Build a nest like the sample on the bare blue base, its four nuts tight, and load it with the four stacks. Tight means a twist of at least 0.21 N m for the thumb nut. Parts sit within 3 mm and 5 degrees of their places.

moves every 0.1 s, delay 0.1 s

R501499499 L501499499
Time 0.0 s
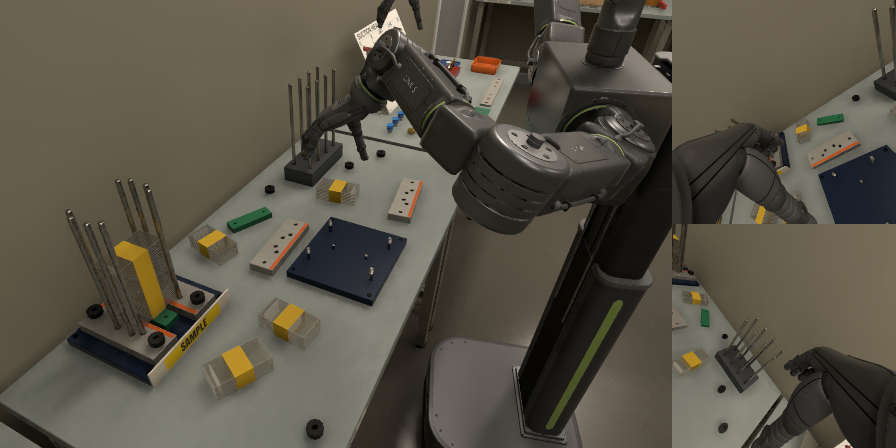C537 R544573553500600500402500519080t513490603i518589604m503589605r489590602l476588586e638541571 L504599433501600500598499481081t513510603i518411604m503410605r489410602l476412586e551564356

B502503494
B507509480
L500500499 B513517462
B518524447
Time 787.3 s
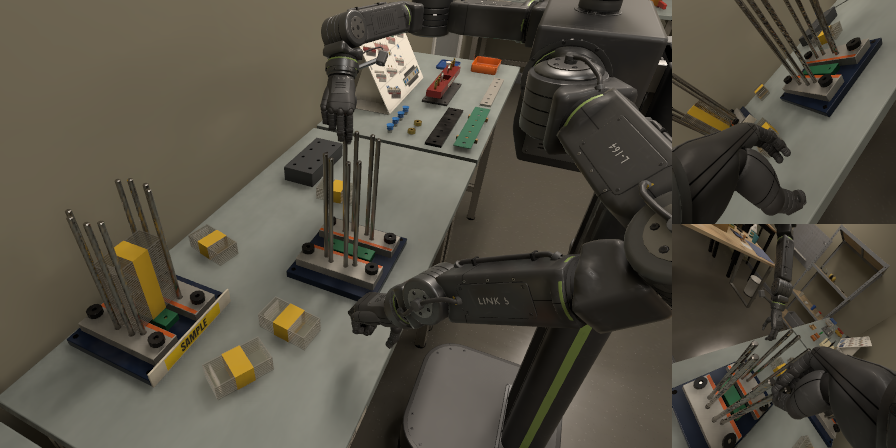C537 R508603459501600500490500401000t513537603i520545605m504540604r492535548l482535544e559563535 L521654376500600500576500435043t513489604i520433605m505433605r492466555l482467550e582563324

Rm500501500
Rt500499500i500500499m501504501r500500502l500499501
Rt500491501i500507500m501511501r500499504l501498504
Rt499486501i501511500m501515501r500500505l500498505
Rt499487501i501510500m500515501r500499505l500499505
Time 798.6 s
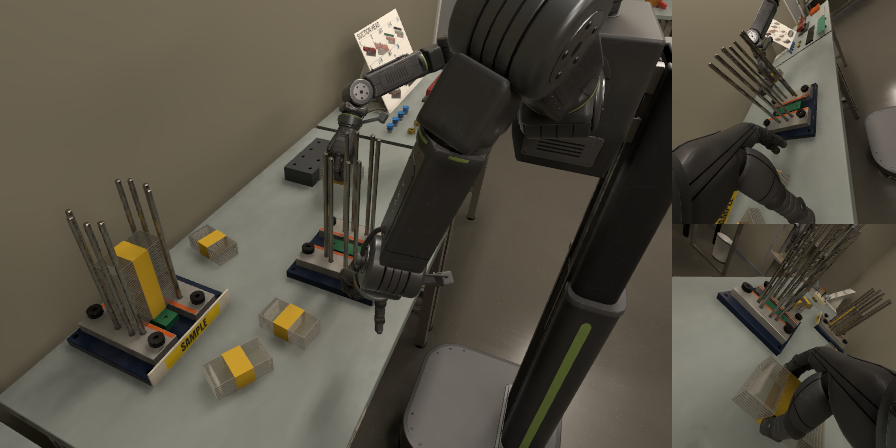C537 R511653508499600501458500409050t513507605i520570606m506570605r492535548l482535543e584588555 L518637376500600499524499403076t513505605i520416606m505416606r492466555l482467550e542522347

R516481515500518500500
R516481515500519500500
R516481514500519500500
R516479514499519500500
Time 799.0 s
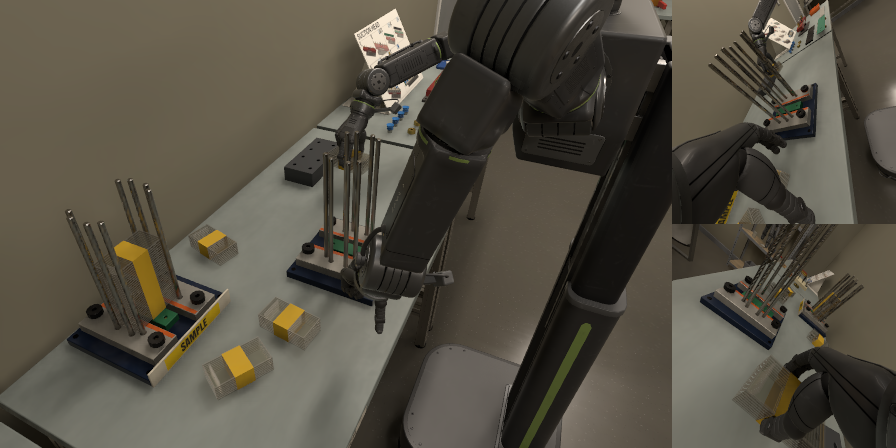C537 R515646514499600501439500421049t513507605i520570606m506570605r492535547l482535543e592581562 L518637376500600499524499403076t513505605i520416606m505416606r492466555l482467550e542522347

R516479514499518500500
R515479514499519500500
R515480514500519500500
R515480515500519500500
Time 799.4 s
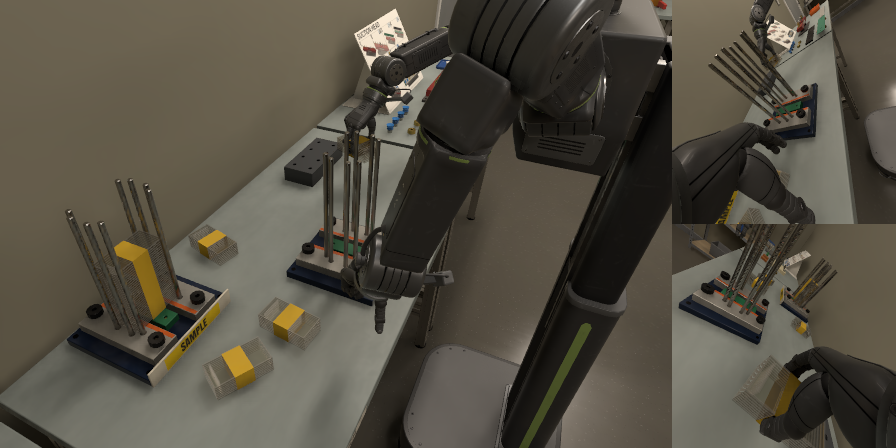C537 R520639518499600500423500436049t513507605i520570606m506570605r492535547l482535543e600576567 L518637376500600499524499403076t513505605i520416606m505416606r492466555l482467550e542522347

R515480515500519500500
R516481515500519500500
R516481515500519499500
R516481515500519499500
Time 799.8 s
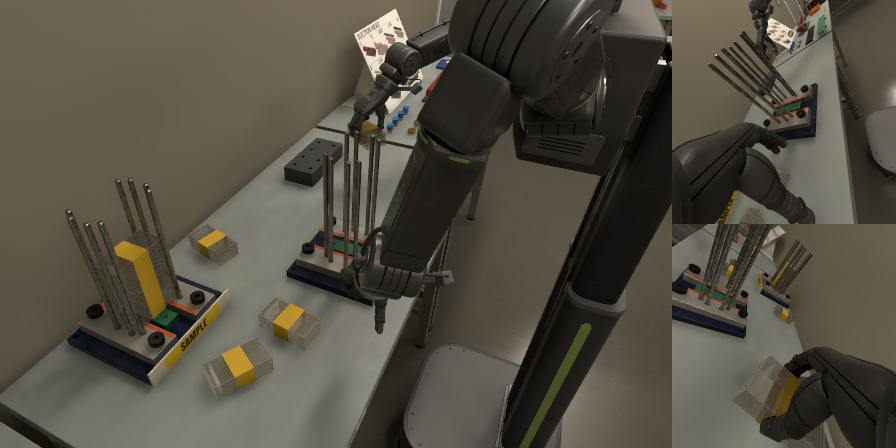C537 R525633524499600501410500456049t513507605i520570606m506570605r492535547l482535543e609573570 L518637376500600499524499403076t513505605i520416606m505416606r492466555l482467550e542522347

R516480515500519500500
R517481515500519500500
R516483514500518500500
R514485512500516500500
